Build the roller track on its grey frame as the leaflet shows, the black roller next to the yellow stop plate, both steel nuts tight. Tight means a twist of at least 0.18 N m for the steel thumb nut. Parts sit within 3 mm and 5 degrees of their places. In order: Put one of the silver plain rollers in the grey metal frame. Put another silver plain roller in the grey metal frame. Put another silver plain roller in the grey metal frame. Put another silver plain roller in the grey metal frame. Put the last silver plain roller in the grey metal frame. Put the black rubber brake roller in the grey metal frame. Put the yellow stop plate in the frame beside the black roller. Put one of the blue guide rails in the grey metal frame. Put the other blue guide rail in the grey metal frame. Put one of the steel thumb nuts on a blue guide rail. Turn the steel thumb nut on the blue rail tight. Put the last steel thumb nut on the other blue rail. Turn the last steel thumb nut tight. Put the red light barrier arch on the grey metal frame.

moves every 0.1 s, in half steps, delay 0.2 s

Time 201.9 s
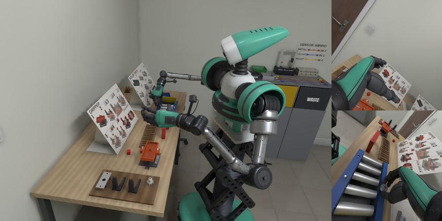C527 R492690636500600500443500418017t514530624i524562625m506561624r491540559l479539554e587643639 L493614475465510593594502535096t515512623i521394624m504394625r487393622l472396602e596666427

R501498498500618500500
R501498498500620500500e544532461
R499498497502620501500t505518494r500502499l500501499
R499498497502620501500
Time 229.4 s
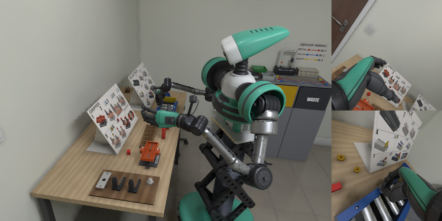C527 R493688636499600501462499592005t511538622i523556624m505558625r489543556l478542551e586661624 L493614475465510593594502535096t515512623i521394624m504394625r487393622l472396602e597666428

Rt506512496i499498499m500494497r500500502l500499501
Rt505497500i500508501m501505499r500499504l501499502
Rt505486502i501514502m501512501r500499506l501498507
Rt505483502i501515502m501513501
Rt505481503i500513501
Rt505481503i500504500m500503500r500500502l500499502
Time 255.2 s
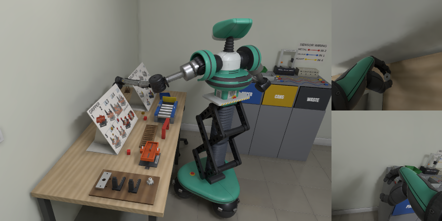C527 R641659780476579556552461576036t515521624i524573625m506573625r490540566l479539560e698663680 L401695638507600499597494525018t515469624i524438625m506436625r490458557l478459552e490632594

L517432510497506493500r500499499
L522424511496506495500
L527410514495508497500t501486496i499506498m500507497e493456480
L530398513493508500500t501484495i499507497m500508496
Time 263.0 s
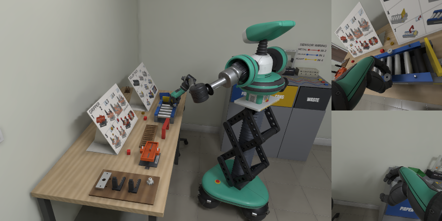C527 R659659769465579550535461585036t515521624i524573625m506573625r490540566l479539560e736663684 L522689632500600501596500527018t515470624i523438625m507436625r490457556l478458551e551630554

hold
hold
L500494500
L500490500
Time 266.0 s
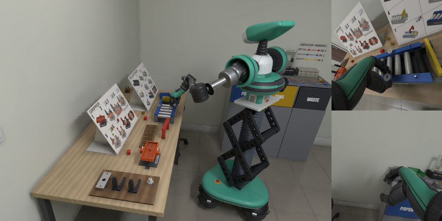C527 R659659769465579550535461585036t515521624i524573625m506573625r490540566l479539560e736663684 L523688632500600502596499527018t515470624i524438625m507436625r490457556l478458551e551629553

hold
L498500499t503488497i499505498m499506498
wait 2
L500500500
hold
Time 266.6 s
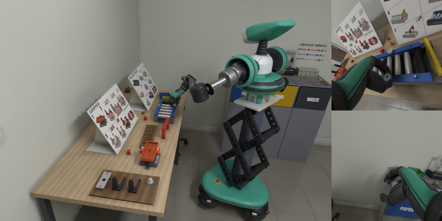C527 R659659769465579550535461585036t515521624i524573625m506573625r490540566l479539560e736663684 L522689632500600502596499527018t516470624i524438625m506436625r490457556l478458551e551629553

hold
hold
Lt500488497i499506498
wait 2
L500496500
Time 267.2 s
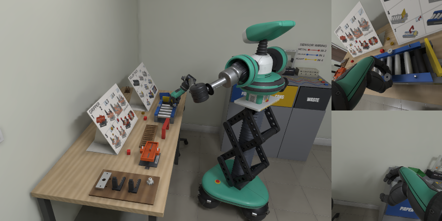C527 R659659769465579550535461585036t515521624i524573625m506573625r490540566l479539560e736663684 L522689632500600502596499527018t515470624i524438625m506436625r490457556l478458551e551629553

L500492500
L500488500
L501488498
hold
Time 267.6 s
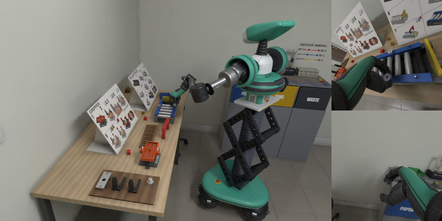C527 R659659769465579550535461585036t515521624i524573625m506573625r490540566l479539560e736663684 L522687632500600502596499527018t515470624i524438625m506436625r490457556l478458551e551629553

L500496500
hold
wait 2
L500504500
L500508500497500501500
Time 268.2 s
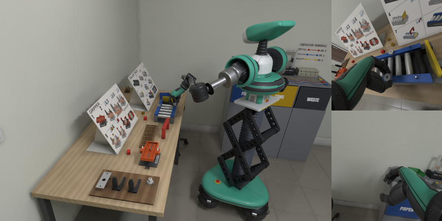C527 R659659769465579550535461585036t515521624i524573625m506573625r490540566l479539560e736663684 L522686632500600502596499527018t515470624i524438625m506436625r490457556l478458551e551629553

L502510501
L502508501
hold
L500502500
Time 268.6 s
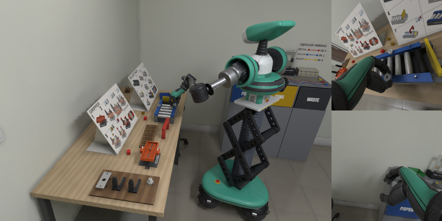C527 R659659769465579550535461585036t515521624i524573625m506573625r490540566l479539560e736663684 L522688632500600500596500527018t515470624i524438625m506436625r490457556l478458551e551630554

L499500502
L497500501
hold
L499500497
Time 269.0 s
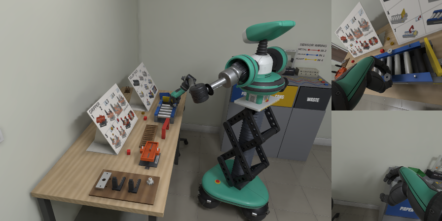C527 R659659769465579550535461585036t515521624i524573625m506573625r490540566l479539560e736663684 L522689632500600500596500527018t515470624i524438625m506436625r490457556l478458551e551630554

hold
hold
L501500498
L503500499
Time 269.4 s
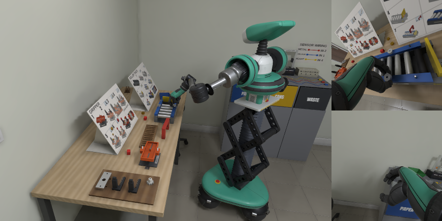C527 R659659769465579550535461585036t515521624i524573625m506573625r490540566l479539560e736663684 L522689632500600501596500527018t515470624i524438625m506436625r490457556l478458551e551630553

hold
hold
L501500503
hold
hold
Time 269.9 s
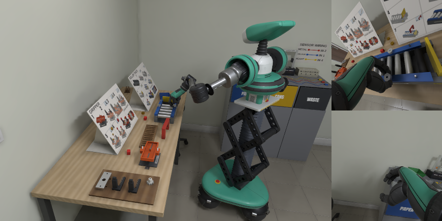C527 R659659769465579550535461585036t515521624i524573625m506573625r490540566l479539560e736663684 L522689632500600500596500527018t515470624i524438625m506436625r490457556l478458551e551630554

L499500502
hold
L500500500
hold
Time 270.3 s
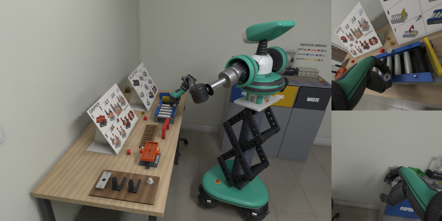C527 R659659769465579550535461585036t515521624i524573625m506573625r490540566l479539560e736663684 L522689632500600500596500527018t514470624i523438625m506436625r490457556l478458551e551630554

hold
L500500500
hold
hold
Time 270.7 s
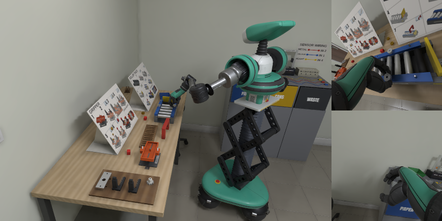C527 R659659769465579550535461585036t515521624i524573625m506573625r490540566l479539560e736663684 L522689632500600500596500527018t514470624i523438625m506436625r490457556l478458551e551630554

L500500500
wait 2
L500502500
L500506500
L500508500
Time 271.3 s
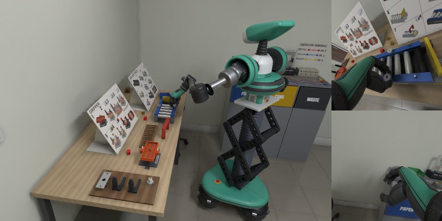C527 R659659769465579550535461585036t515521624i524573625m506573625r490540566l479539560e736663684 L522689632500600500596500527018t514470624i523438625m506436625r490457556l478458551e551630554

L500506500
hold
hold
hold
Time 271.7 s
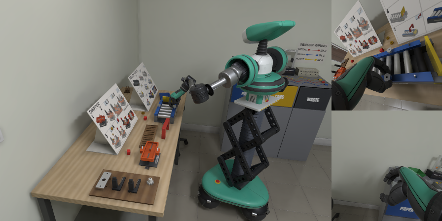C527 R659659769465579550535461585036t515521624i524573625m506573625r490540566l479539560e736663684 L522691632500600500596500527018t514470624i523438625m506436625r490457556l478458551e551631554

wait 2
L500500500500516500500
L501500498500530500500
L502500497500540500500
L502500497500546500500
L499500497500568500500t501486496
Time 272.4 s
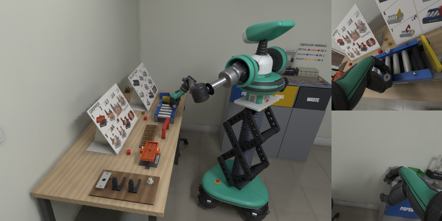C527 R659659769465579550535461585036t515521624i524573625m506573625r490540566l479539560e736663684 L522691632500600500599500515018t515470624i523438625m506436625r490457556l478458551e552626550

L500500500500592500500t500484495i499507498m500507497
L500500500499608502500t500482494m500508497
L500500500500610500500i499508498
L498500499500594500500t501482494
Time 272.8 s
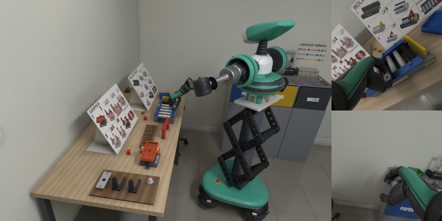C527 R659659769465579550535461585036t515521624i524573625m506573625r490540566l479539560e736663684 L523691632500600500594500465017t515470624i523438625m506437625r490457556l478458551e554609542

L498498499503574499500
L497498501503562499500
L497500501500560500500
L497500501500556500500
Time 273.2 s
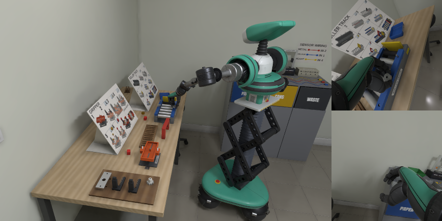C527 R659659769465579550535461585036t515521624i524573625m506573625r490540566l479539560e736663684 L523691631500600500557500418017t515469624i524439625m506437625r490457556l478458551e556599540

L496498502500554500500
L496498502502554501500
L496500502502558501500
L496500502500572500500
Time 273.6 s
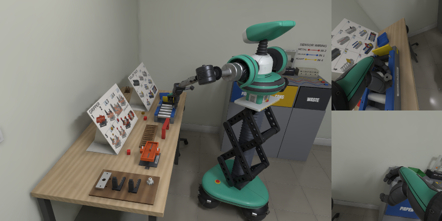C527 R659659769465579550535461585036t515521624i524573625m506573625r490540566l479539560e736663684 L523691631500600499522499402017t516470624i524439625m506437625r490457556l478458551e555601541

L496498502500586500500
L496498502501600498500
L496500502501608498500
L498500503501612498500t498481493i498507497e479606578
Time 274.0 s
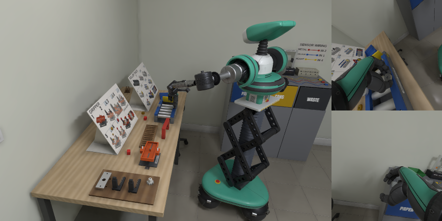C527 R659659769465579550535461585036t515521624i524573625m506573625r490540566l479539560e736663684 L523691631499600500471499404017t516470624i524439625m506437625r490457556l478458551e553614544

L499500502498612499500
L500500504497612501500
L501500505497610501500
L501498505498578499500
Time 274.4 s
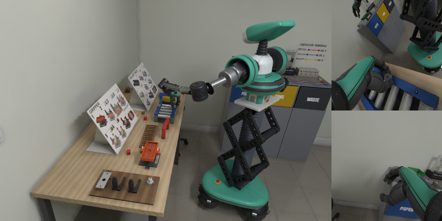C527 R659659769465579550535461585036t515521624i524573625m506573625r490540566l479539560e736663684 L522691631500600501413500450017t516469624i523438625m506437625r490457556l478458551e549632560

L501498505498538499500
hold
hold
hold
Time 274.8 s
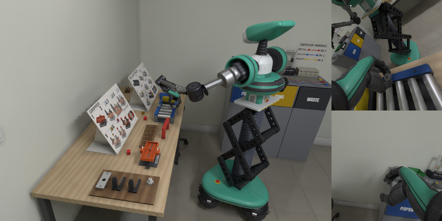C527 R658659769465579550535461585036t515521624i524573625m506573625r490540566l479539560e736663684 L522691631500600500400500493017t516469624i523438625m506437625r490457556l478458551e547635569

L504500505500498500500t498489497i499505499m500505498
L504500505500490500500t500498500i500501500m500501500
L501500505500454500500t500501500i500499500m500499500
L501500505500414500500t500501500i500498500m500498500e511474430
